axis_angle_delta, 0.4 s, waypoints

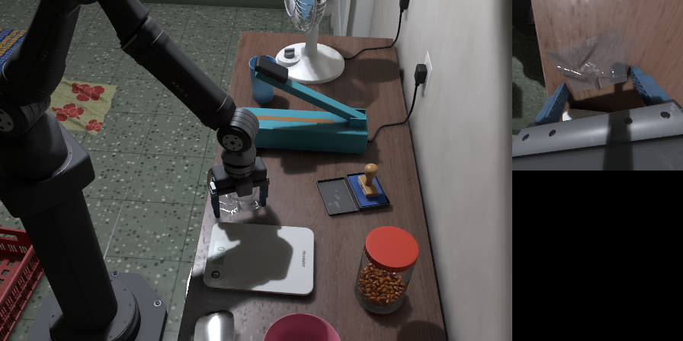R 443 292 832, 0 0 -100, 37 93 0, 98. Camera 1104 -221 1759, -55 46 -70, 64 77 0

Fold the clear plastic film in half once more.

position: 0.0 0.0 -0.1; rotation: -0.56 -0.48 0.67 0.1; gripper: 9.1
